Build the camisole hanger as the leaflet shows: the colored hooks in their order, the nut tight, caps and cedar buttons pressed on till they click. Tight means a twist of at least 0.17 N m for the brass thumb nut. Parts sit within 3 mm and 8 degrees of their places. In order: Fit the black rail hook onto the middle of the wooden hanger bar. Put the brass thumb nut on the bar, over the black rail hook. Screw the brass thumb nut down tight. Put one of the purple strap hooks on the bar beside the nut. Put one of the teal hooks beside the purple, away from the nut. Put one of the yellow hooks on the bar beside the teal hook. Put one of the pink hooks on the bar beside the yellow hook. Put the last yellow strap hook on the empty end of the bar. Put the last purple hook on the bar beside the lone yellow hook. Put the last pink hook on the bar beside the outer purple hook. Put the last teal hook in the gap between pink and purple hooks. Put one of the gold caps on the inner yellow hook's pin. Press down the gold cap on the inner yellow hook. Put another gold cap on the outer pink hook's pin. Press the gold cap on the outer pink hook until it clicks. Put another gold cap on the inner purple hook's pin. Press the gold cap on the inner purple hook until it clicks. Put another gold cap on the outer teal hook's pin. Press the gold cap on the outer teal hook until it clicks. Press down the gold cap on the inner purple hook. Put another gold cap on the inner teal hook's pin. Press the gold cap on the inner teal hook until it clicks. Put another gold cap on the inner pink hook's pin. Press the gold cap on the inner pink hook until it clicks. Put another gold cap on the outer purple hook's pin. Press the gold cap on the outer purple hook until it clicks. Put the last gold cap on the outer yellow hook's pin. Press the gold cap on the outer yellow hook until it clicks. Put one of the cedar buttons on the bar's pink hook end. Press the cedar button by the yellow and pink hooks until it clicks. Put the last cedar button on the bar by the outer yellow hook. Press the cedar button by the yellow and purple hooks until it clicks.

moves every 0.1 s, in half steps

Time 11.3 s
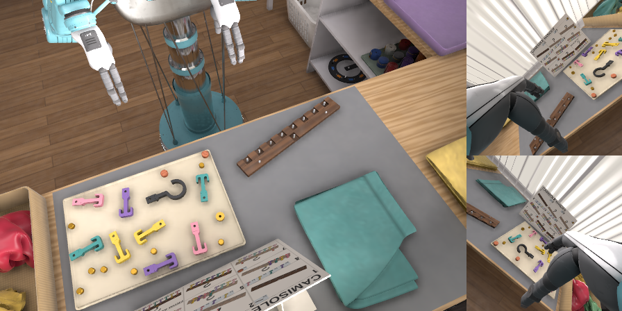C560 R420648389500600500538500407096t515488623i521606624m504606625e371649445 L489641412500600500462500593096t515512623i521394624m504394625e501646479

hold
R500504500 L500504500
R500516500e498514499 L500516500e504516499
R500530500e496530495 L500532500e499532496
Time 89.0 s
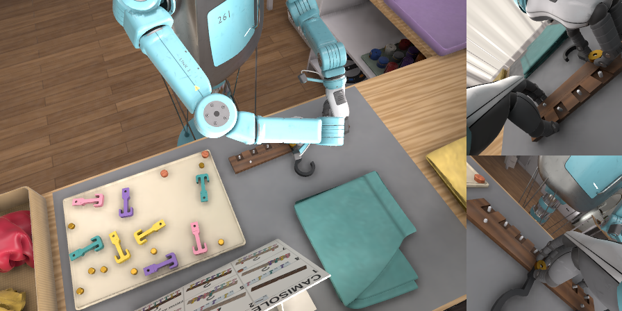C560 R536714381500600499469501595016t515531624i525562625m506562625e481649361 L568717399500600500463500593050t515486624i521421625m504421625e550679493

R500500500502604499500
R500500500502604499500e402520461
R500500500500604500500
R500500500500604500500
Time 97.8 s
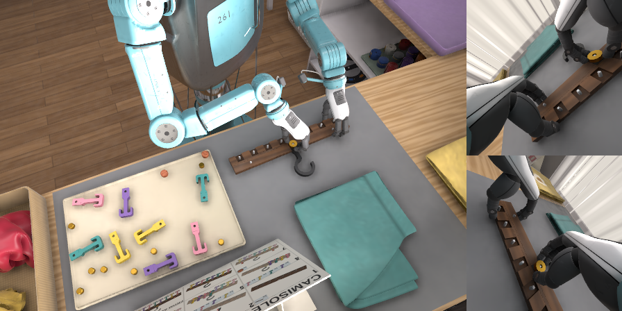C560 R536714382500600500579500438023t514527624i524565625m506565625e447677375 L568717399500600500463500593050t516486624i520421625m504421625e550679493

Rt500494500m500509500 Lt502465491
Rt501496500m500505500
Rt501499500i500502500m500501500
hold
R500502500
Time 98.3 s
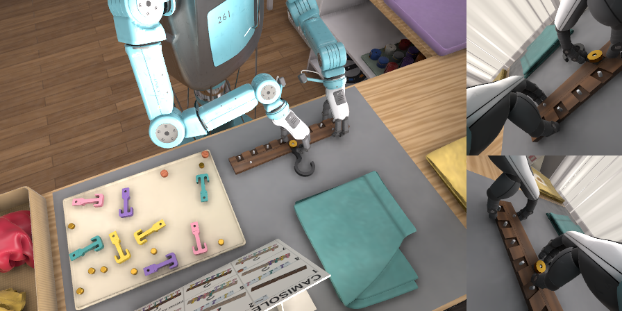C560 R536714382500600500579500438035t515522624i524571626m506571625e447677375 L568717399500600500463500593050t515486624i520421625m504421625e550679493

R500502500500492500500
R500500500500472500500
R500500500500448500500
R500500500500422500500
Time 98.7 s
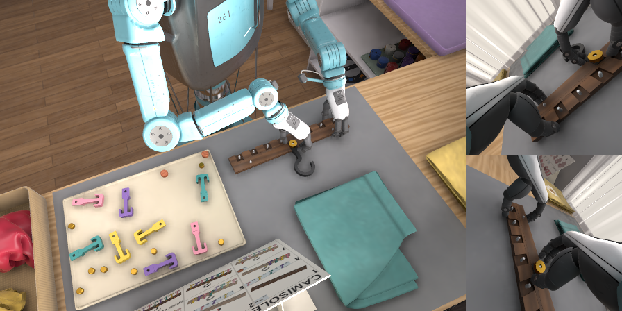C560 R536714382499600500592500462035t515522624i524572626m506571625e444674370 L567717399500600500463500593050t515486624i520421625m504421625e550679493

R499502502502404499500
R498502499502396499500
R499502498502396499500
R499502498502400501500
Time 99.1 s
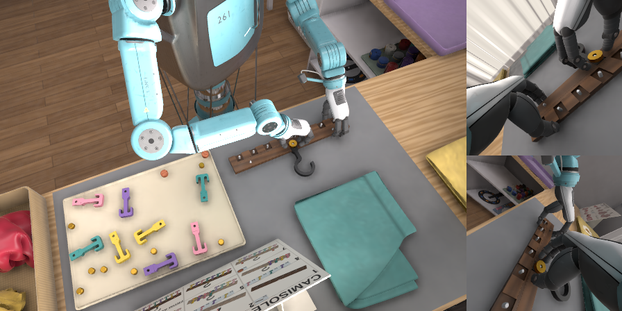C560 R536714382500600499594500535035t515522624i524571625m506571625e443661356 L567717399500600500463500593050t515486624i520421625m504421625e550679493

R499502498502402501500
R499502498501400502500
R500502500500396500500i501499499
R500502500500394500500
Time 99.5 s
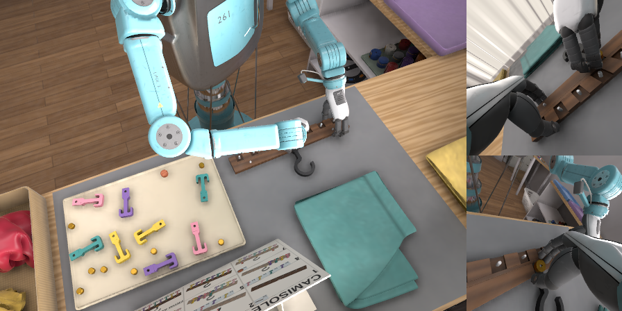C560 R535714381500600500545500589034t515522624i524571625m506571625e456654352 L567717399500600500463500593050t515486624i520421625m504421625e550679493

R500500500501396502500i501499500
R501500502501396502500
R501500502500396500500i499500501
R501500502498396501500i499501500
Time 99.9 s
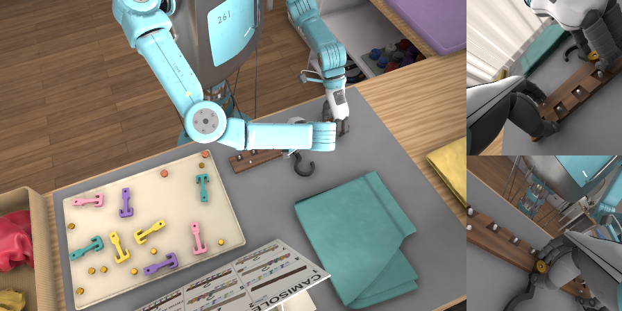C560 R535714382501600501471499596034t515522624i524571625m506571625e476651358 L567717399500600500463500593050t515486624i520421625m504421625e550679493

R500500500498402501500
R500500500498422501500
R501500498498446501500
R501500498498472501500
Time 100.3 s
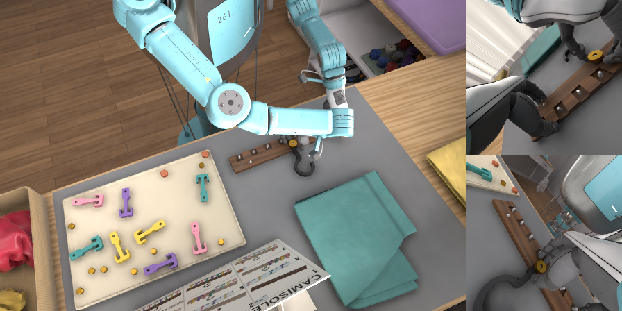C560 R536714381500600501428500569035t515522624i524571625m506571625e489647366 L568717399500600500463500593050t515486624i520421625m504421625e550679493

R500500500
R500500500498498501500
Rt500503500i500497500m500497500
Rt500504500i500496500m500496500
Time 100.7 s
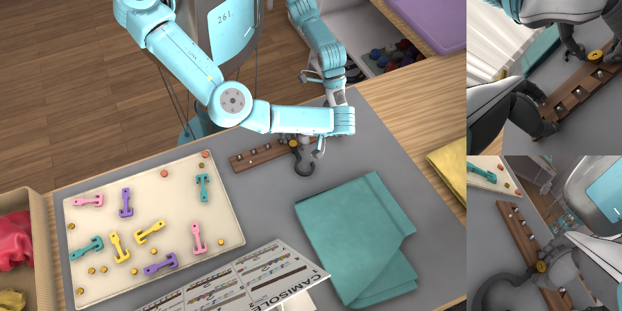C560 R536714381500600500427500568032t515523624i524570625m506570625e490647367 L568717399500600500463500593050t515486624i520421625m504421625e550679493

Rt500504500i500496500
Rt500504500i500496500m500496500
Rt500503500i500496500m500496500
Rt500503500i500496500m500496500
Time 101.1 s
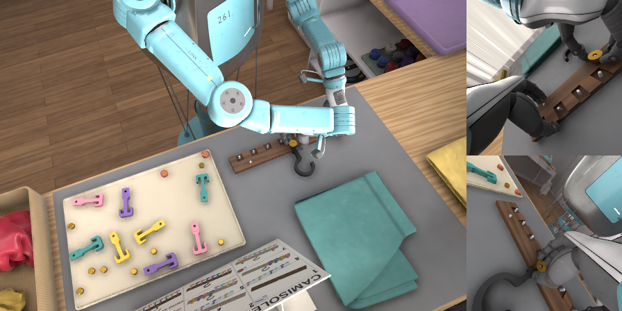C560 R536714381500600500427500568022t516528624i524565625m506565625e490647367 L568717399500600500463500593050t515486624i520421625m504421625e550679493

Rt500503500i500496500m500496500
Rt500504500i500501500m500501500
R500502500500508500500t500505499i500498499m500498499
R500502500500526500500t501514496i499493498m500494497
R498502501500548500500t502521493i498488497m500489496e468506474
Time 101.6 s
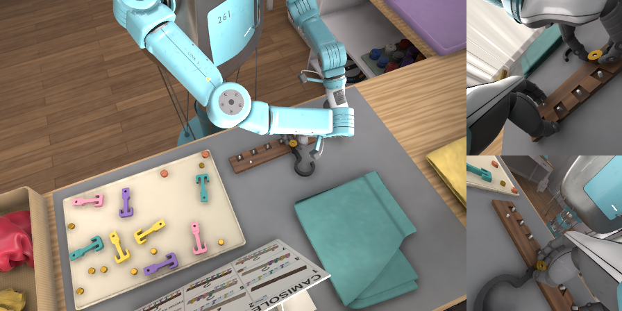C560 R536714381500600500433500574019t515530624i524564625m506564625e488647366 L568717399500600500463500593050t515486624i520421625m504421625e550679493

R498500501500576500500t502515495i499492498m500492497
R500500500500594500500t502517494i499491497m500491497
R500500500500602500500t502520494i498490497m499490497
R500500500502604499500t503522492i498489496m499489496
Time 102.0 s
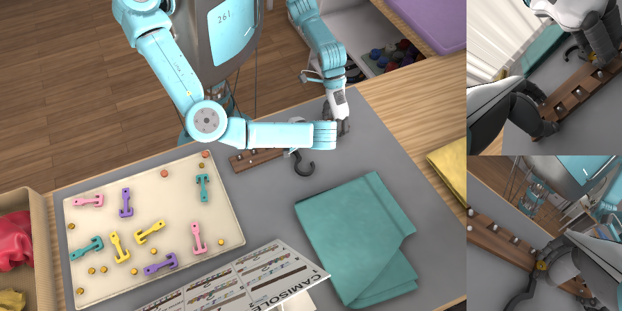C560 R536714381500600499480501598017t515531624i524562625m507563625e474651358 L568717399500600500463500593050t515486624i520421625m504421625e550679493

R500500500501604498500t503524491i498488496m499488495e400518463
R499500498499604498500
R499502498500604500500
R500502500502602499500
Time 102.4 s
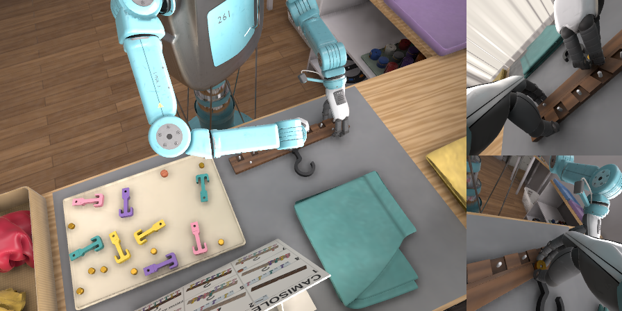C560 R535714381500600499554501584016t515531624i525562625m506562625e454655352 L568717399500600500463500593050t515486624i520421625m504421625e550679493

R501500502502600499500e434534516
R500502500502600499500
R500502500500602500500
R500502500498604501500e480564562
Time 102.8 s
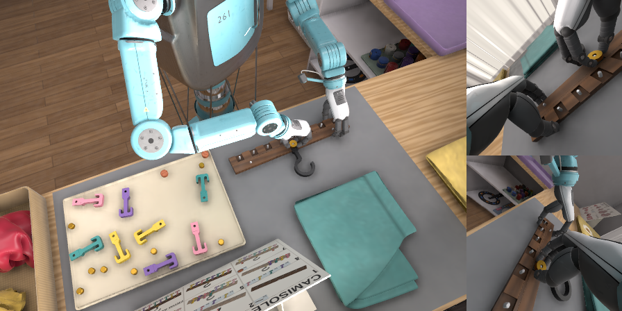C560 R535714382500600500597500526016t513531624i525561625m506563625e443663357 L568717399500600500463500593049t515486624i520421625m504421625e550678493

R502500499498606501500t507523492
R502500499499600498500
R501500498499582498500
R499500498498560501500t512523491
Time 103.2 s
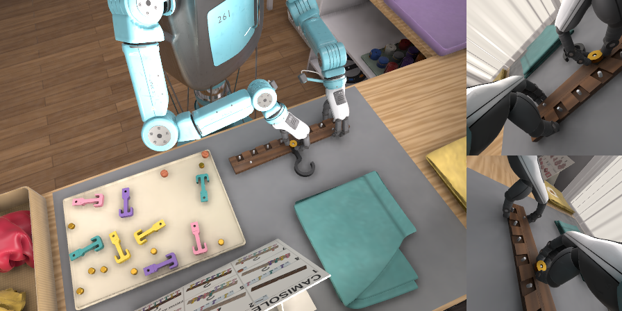C560 R536714382501600501590500456015t510532623i525561625m506563625e444675373 L568717399500600500463500593050t515486624i520421625m504421625e550678493

R499500498499532502500
Ri496488495m500492496
hold
Rt513523491i496486495m500493497
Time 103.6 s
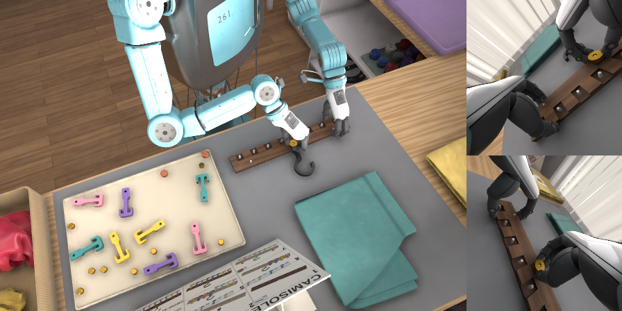C560 R535714381500600500579500439014t511532623i525563625m506559623e446677376 L568717399500600500463500593050t515486624i520421625m504421625e550678493

R502500501500502500500t509517495i498490497m500495498
R503500503t501505499i500496499m500501500
Rt498499500i501500500m500503501
Rt498499500i500501500m500504501
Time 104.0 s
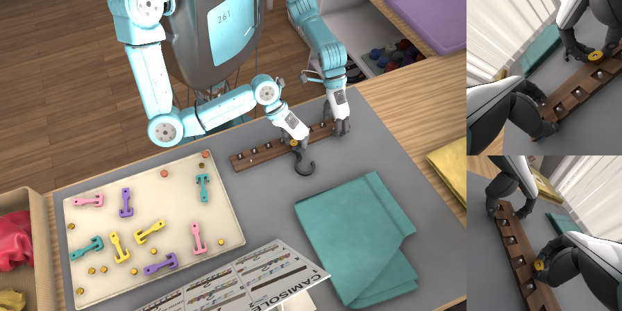C560 R535714381501600500578499438015t511531624i525564625m506558623e446677376 L568717399500600500463500593050t514486624i520421625m504421625e550678493

Rt499499500i500502500m500504501
Rt500499500i500502500m500504501
Rt502494500i500506500m500507501
Rt505492500m500508501
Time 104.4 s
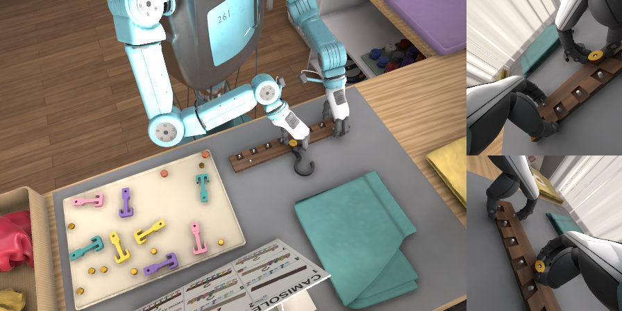C560 R536714381501600500579500438023t510527624i525567625m506564624e446677377 L568717399500600500463500593050t514486624i520421625m504421625e550678493

Rt506493500i499504500m500507501
Rt503497500i499502500
Rt501500500
Rm500501500
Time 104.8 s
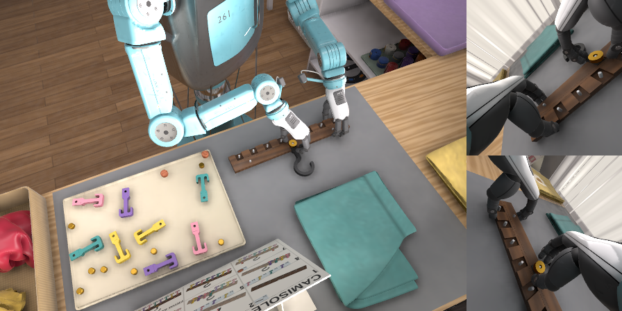C560 R536714382500600500579500438034t515521624i524571625m506570625e446677377 L567717399500600500463500593050t514486624i520421625m504421625e550678493

R500502500500494500500
R500502500500476500500
R500500500500452500500t500501501
R499502498501424502500
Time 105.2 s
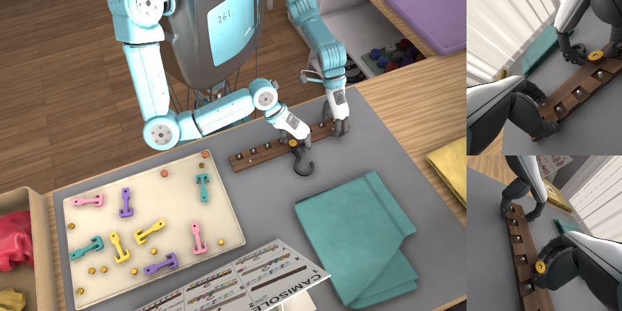C560 R536714382500600500592500460034t515522624i524571625m506571625e444675372 L567717399500600500463500593050t514486624i520421625m504421625e550678493

R498502501500408500500
R498502499500420500500
R499502496500442500500t499499500e501458452
R499502498502470499500
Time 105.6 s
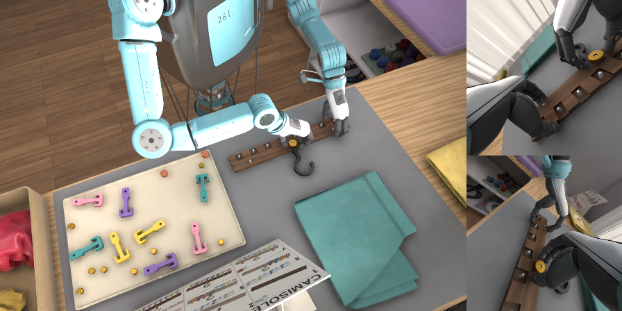C560 R536714381500600499599500510033t516523625i524571625m506571625e442665360 L567717399500600500463500593050t515486624i520421625m504421625e550679493

R499502498502490499500
hold
Rt499503500i500497500m500497500
Rt500505500i500495500m500496500
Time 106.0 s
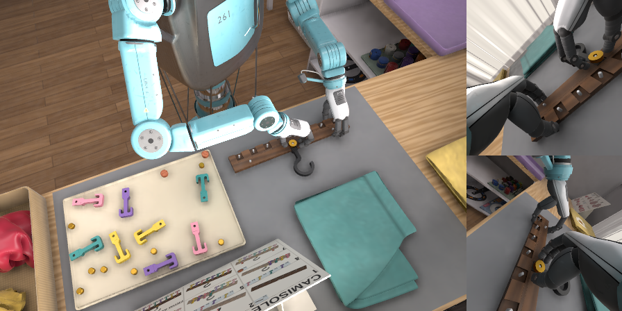C560 R536714382500600500599500512031t516524625i524570625m506570625e442664358 L568717399500600500463500593050t515486624i520421625m504421625e550679493

Rm500496500
Rt500506500i500495500m500496500
Rt500505500i500495500m500496500
Rt499506500i500495500m500496500
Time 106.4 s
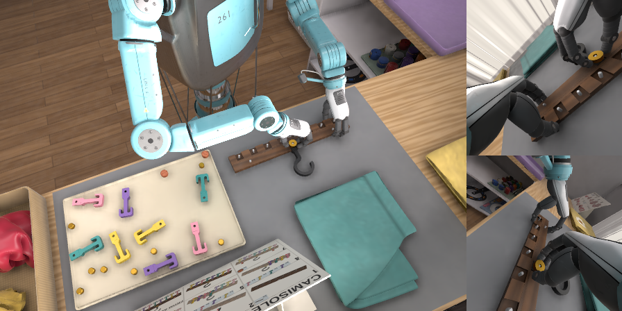C560 R535714381500600500599500512023t516527625i524565625m506565625e442664358 L568717399500600500463500593050t515486624i520421625m504421625e550679493

R500502500t499506499i499500500m500496500
Rt500501499m500496500
Rm500495500
Rt500510498i500494499m500498499
Rt502523493i499488497m500493496 Lt505465491
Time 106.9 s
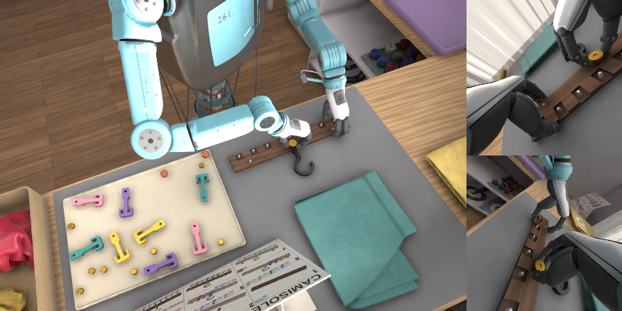C560 R535714381500600500599500512018t515529625i524564626m506561625e442664358 L568717399500600500463500593050t515486624i520421625m504421625e550679493

Rt503532488i498484495m500488494
Rt504534485i497483494m499486493
R501502502500502500500
R501502502500510500500i497482493
R502502501500518500500
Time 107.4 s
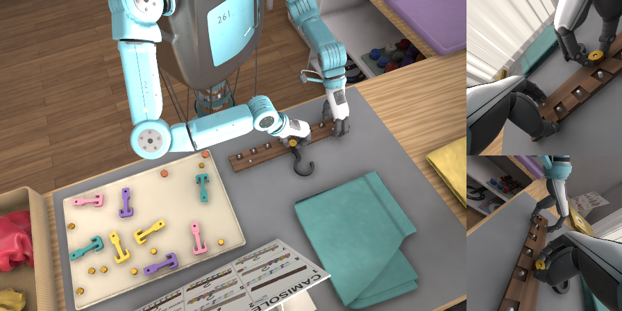C560 R535714381500600500599500510015t515532624i524564626m505559624e442665359 L568717399500600500463500593050t515486624i520421625m504421625e550679493

R502502501500522500500
R502502501500524500500
R502502501500526500500
R502500501498522501500
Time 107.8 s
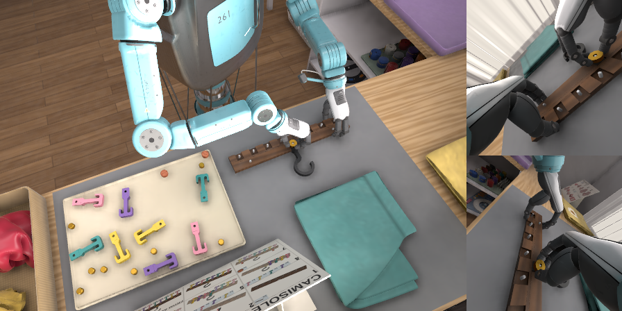C560 R535714382500600501600500492014t511532624i524563625m505559624e441668362 L568717399500600500463500593050t515486624i520421625m504421625e550679493

R502500499498514501500
Rt510533486
hold
hold
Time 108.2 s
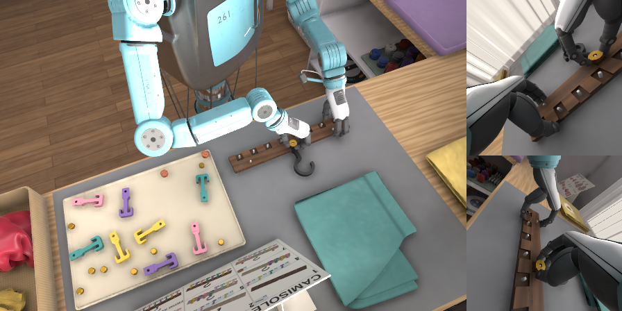C560 R535714381500600500599500486014t511532624i524562625m505559624e442669364 L568717399500600500463500593050t515486624i520421625m504421625e550679493

R500500500500510500500
R500500500500520500500
R502502501500524500500t512533485
R502502501500524500500
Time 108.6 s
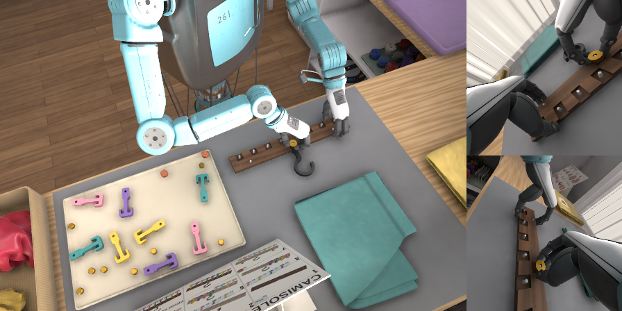C560 R535714382500600500596500473014t509532624i524562625m505559624e442671366 L568717399500600500463500593050t515486624i520421625m504421625e550679493

R500500500500524500500
R500500500500524500500
R502502501500516500500t515532486i496482493
Rm501492496
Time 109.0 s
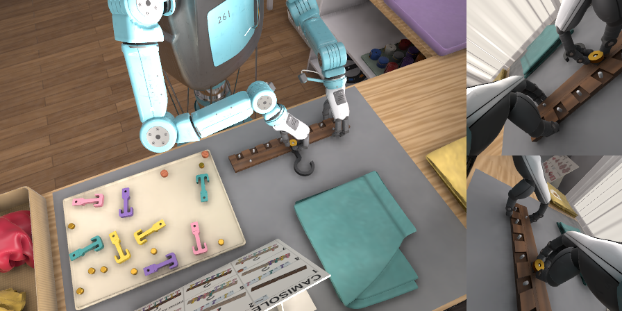C560 R535714381500600500592500461012t510533624i524562625m505556623e443674370 L568717399500600500463500593050t515486624i520421625m504421625e550679493

hold
hold
R501500504500510500500t514533485i497481493
R501500504500520500500
R503500503500524500500
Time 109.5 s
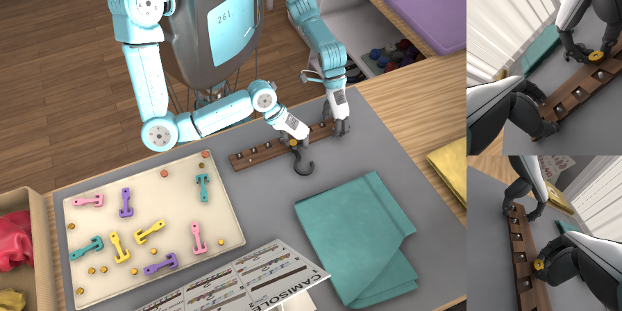C560 R535714381500600500589500455011t511533624i525562625m507556623e443675371 L568717399500600500463500593050t514486624i520421625m504421625e550679493

R503502503500524500500
R503502503500524500500t515532485i495480492m499495498
R504502505500522500500i495479491m500501501
R504500505500514500500m500503502
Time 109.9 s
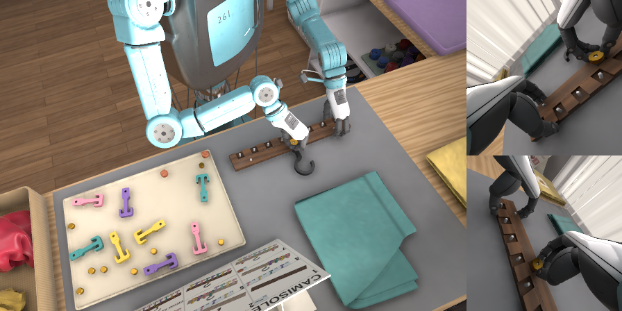C560 R535714381500600499580500440003t512538622i523562625m506550620e445677376 L568717399500600500463500593050t513486624i520421625m504421625e551679493

Rt515528487i497479492m500496498
R503500503t502518492i499490497m499492497
Rt502517491i499489496 Lt510464491
Rt498491505i502501502m501504505
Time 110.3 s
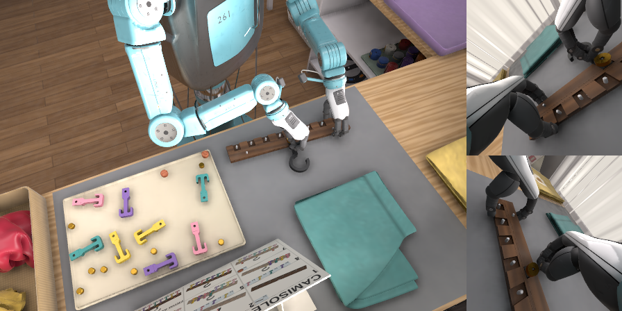C560 R535714381500600500579500438000t516550619i522556624m505549621e446678377 L568717399500600500464500593050t512486624i521422625m504420625e551679493

Rt499493505i502500501m501503504
R501498502502496499500i501498501m501501503
R499492502502490501500i500495500e498492484
R499486502500486500500t499496502i500495500
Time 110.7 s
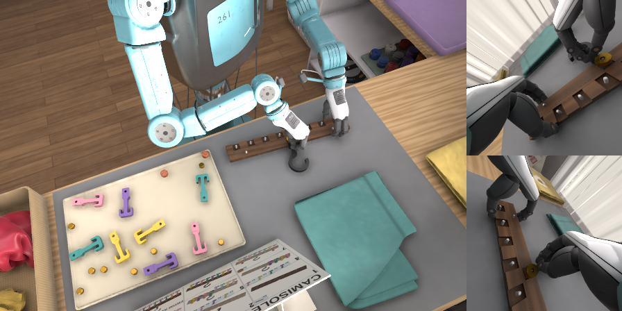C560 R536713381500600500580500440000t517547623i524557626m506551624e446677375 L567717399499600500464500593050t512486624i521422625m505420625e551679493

R501480502500484500500t499497501i499495499
R500480500500484500500t500511495i498492496m500495497 Lt511464490
R501480498500484500500t502523489i496487494m499489494
R501486496500488500500t502528484i496484492m499487492
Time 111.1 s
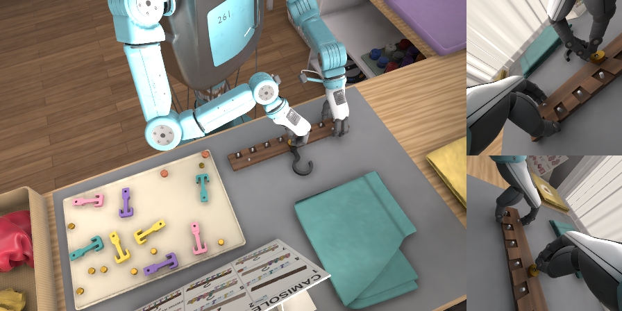C560 R536709382500600500586500450000t517547623i524554625m506548624e445675371 L567717399500600500464500593050t517486624i521422625m504421625e551679493

R499494498 Lt503464490m500510498
Rt503525486m499490494
Rt503517490i495488495 Lt499465491
Rm500496498
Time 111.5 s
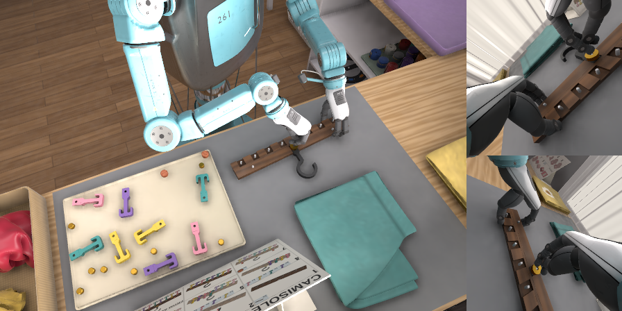C560 R536708381500600500588500453000t516559618i525548623m505541620e445674371 L567717399500600500463500593049t521486624i520421625m504422625e550679493

Rt502512493i496495498
Rt500496502i499509503m501506503 Lt498465491
Rt499473509i501530506m501524508
Rt495440507i500543503m500552508
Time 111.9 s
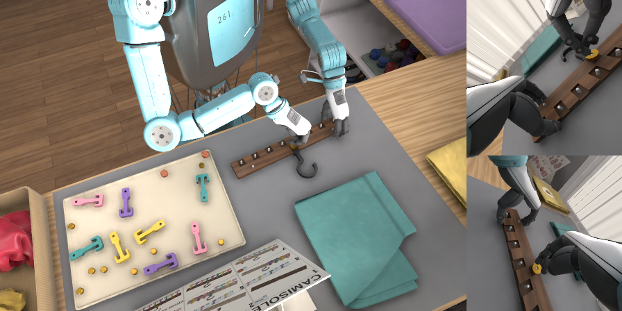C560 R536708381500600500588500453000t517554620i525563628m505547621e445674371 L568717399500600500463500593049t520486624i520421625m504422625e550679493

Rt498433506i499543501m500556508
Rt499451499i497526497m498546499 Lt498465491
Rt502476496i497517496
hold
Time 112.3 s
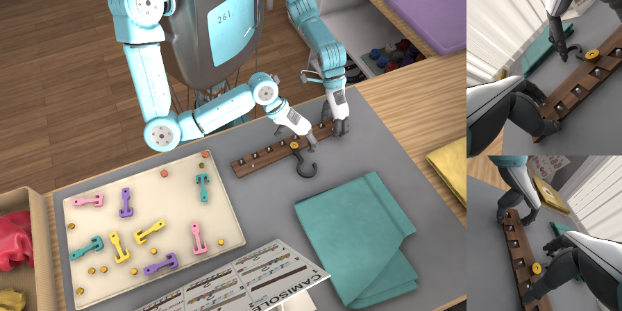C560 R536708381500600500588500453096t515490624i522602625m504605626e445674371 L568717399500600500463500593049t519486624i520421625m504422625e550679493

Rt501496499 Lt497465491
R500500500500492500500t501506501i500496500m500495500
R500500500500474500500t500512501i500490501m500489500
R500500500500450500500t500512501i500489500m500488500
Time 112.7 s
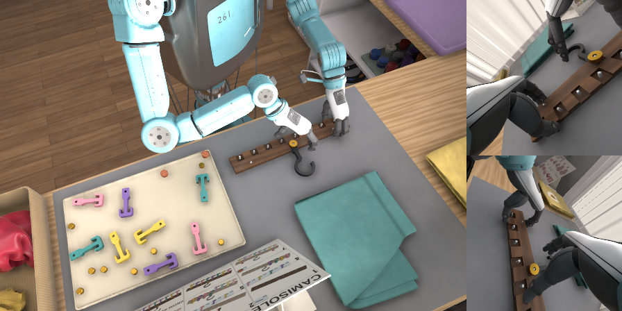C560 R536708381500600500592500460092t515493624i521599626m504601625e444673369 L568717399500600500463500593049t516486624i520421625m504421626e550679493

R500500500500424500500t500510500i500493499m500488500
R499500498500404500500i500493499m500488500
R499500498500398500500t500504498i500489500m500488500
R499500498502396499500t500509500i500488500m500488500
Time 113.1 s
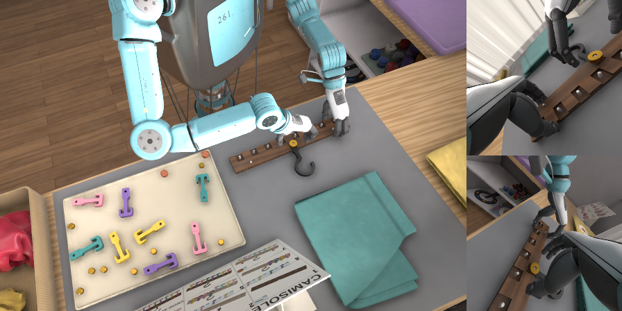C560 R535708381500600499595501533065t515505624i521584626m504584625e443662357 L568717399500600500463500593050t516486624i520421625m504421626e550679493

R501498498502396501500t500512500i500488500m500488500
R501498498502396499500t500512500i500490500m500495500
R502498499502396499500t500510500i500495500m500495500
R502498499502396499500t500501500m500498500
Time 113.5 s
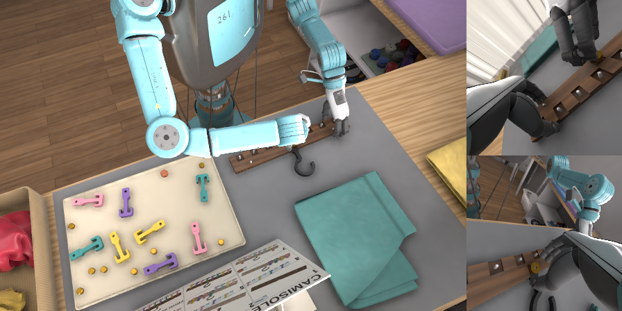C560 R536708381500600500546500589041t515518624i521574626m504575625e455655352 L568717399500600500463500593050t516486624i520421625m504421626e550679493

R501498502501396502500t501509499i500492499m500493499
R501500502501394502500t500502500i500499500m500498500
R500500500498394501500t500507499i500495499m500498500
R500498500498402501500t499500500i500503500m500502500
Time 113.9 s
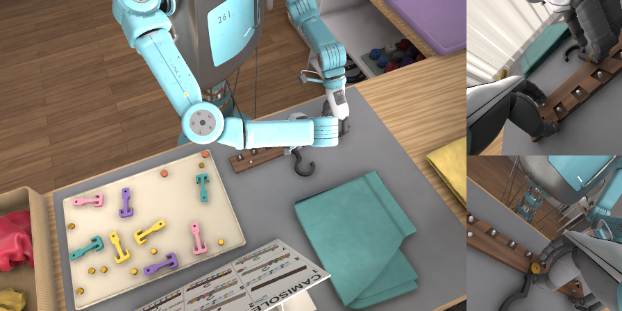C560 R536708381501600500471500596033t515523624i521569625m504571625e475650357 L568717399500600500463500593050t516486624i520421625m504421626e550679493

R500498500499418502500m500501500
R500500500499442502500
R500500500498470501500 Lt499465491i501523495
hold
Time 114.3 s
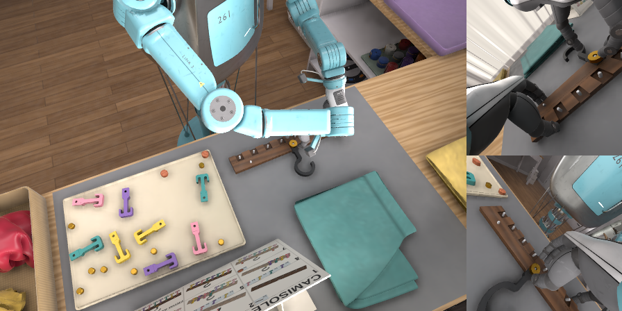C560 R536708381500600500440500580035t515522624i521572625m504572625e485647363 L568717399500600500463500593050t515486624i521421625m504421626e550679493

hold
hold
hold
R499504502500502500500
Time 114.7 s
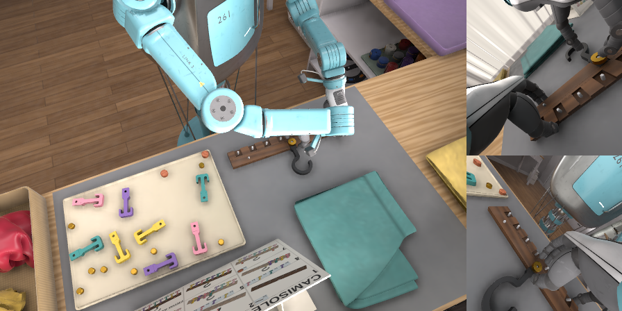C560 R536708381500600500440500580035t515522624i521572625m504572625e485647363 L568717399500600500463500593050t513486624i521422625m504420626e550679493

R497510503500504500500
R497512503500506500500
R497512505500506500500 Lt503465491m500512497
R497514505500506500500
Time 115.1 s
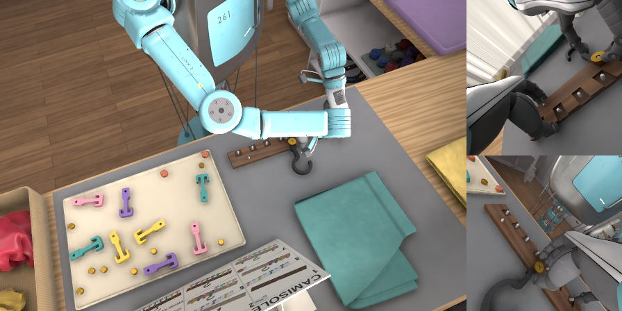C560 R535711382500600500443500582035t515522624i521572625m504572625e484648363 L568717399500600500463500593050t513486624i521422625m504420626e550679493

R497518503500508500500
R497518503
R498516501500504500500
R500510500500504500500
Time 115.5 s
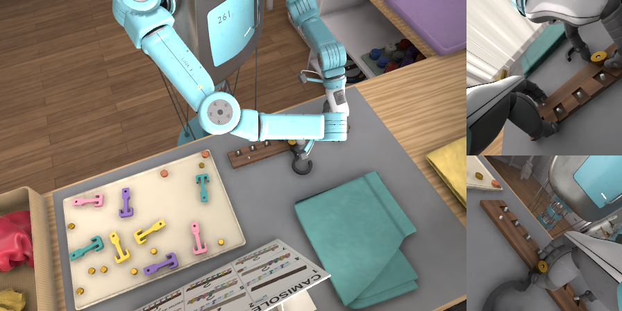C560 R535714382500600500447500585035t515522624i521572625m504572625e483650364 L568717399500600500463500593050t514486624i521422625m504420626e550679493

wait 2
Rt500502500i500498500m500498500 Lt504465491
Rt500504500i500496500m500496500
Rm500496500
Rt500504500i500496500m500496500
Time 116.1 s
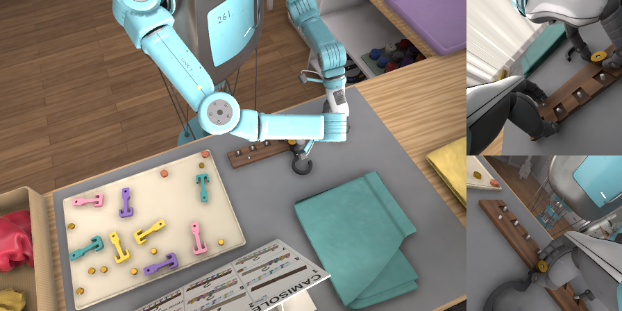C560 R535714382500600500447500585030t515525624i521571625m504569625e483650364 L568717399500600500463500593050t514486624i521422625m504420626e550679493

Rt500503500i500501500m500496500
Rt500503500m500496500
Rt500503500m500498500
Rt500503500m500501500
Rt500504500 Lt505465491i499523495
hold
Rt500504500
